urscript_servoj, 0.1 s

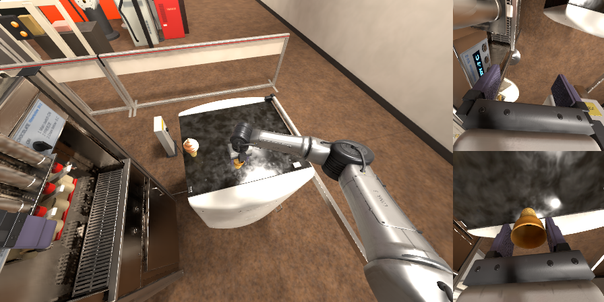R joints 69 33 -85 89 -107 84 -123, 553 -158 1089, 0 0 -100, 0 -100 0, 57. L joints -8 121 32 133 127 -84 52, 316 305 1434, 0 0 -100, 0 -100 0, 94. Torso joints 563. Head -14 57. Camera 228 -17 1699, 52 -13 -84, -25 -97 0
servoj([1.2122, 0.5727, -1.4834, 1.5603, -1.8700, 1.4593, -2.1508]) # right
rq_move(100) # right
servoj([-0.1457, 2.1098, 0.5644, 2.3209, 2.2151, -1.4659, 0.9127]) # left
rq_move(0) # left
set_torso([0.563])
set_head([-0.2489, 0.9989])

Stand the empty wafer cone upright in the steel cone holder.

servoj([1.2080, 0.5703, -1.4847, 1.5527, -1.8733, 1.4545, -2.1548]) # right
rq_move(103) # right
servoj([-0.1498, 2.1072, 0.5615, 2.3270, 2.2076, -1.4605, 0.9166]) # left
set_torso([0.588])
set_head([-0.2474, 0.9981])
